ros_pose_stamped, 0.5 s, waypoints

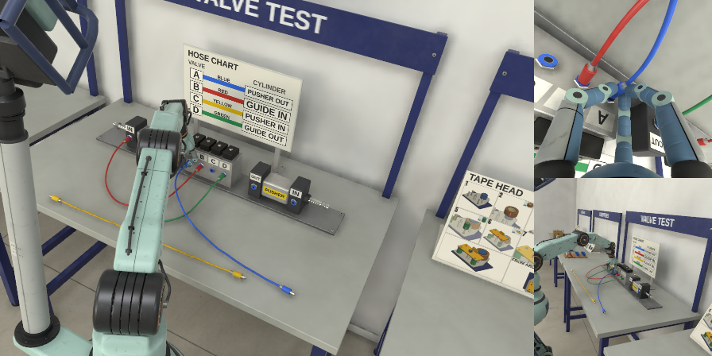R 655 358 74, 28 6 -96, -19 98 1, 7, tips 0 -17 147, 9 6 147, -5 5 146. Base. Camera -432 -418 1032, 74 31 -60, 46 -88 11
pose: {position: {x: 0.6547, y: 0.3580, z: 0.0735}, orientation: {x: -0.092, y: 0.986, z: 0.017, w: 0.141}}
gripper: {position: 0.0074}
thumb: {thumb_x: 0.0000, thumb_y: -0.0169, thumb_z: 0.1471}
index: {index_x: 0.0088, index_y: 0.0064, index_z: 0.1466}
middle: {middle_x: -0.0049, middle_y: 0.0053, middle_z: 0.1461}
base: {forward: 0.0000, left: 0.0000, turn_left: 0.000}

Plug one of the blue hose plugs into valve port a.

pose: {position: {x: 0.6512, y: 0.3587, z: 0.0716}, orientation: {x: -0.092, y: 0.985, z: 0.016, w: 0.143}}
gripper: {position: 0.0000}
thumb: {thumb_x: 0.0000, thumb_y: 0.0055, thumb_z: 0.1350}
index: {index_x: -0.0051, index_y: -0.0005, index_z: 0.1380}
middle: {middle_x: -0.0005, middle_y: -0.0122, middle_z: 0.1384}
base: {forward: -0.0001, left: 0.0000, turn_left: 0.000}
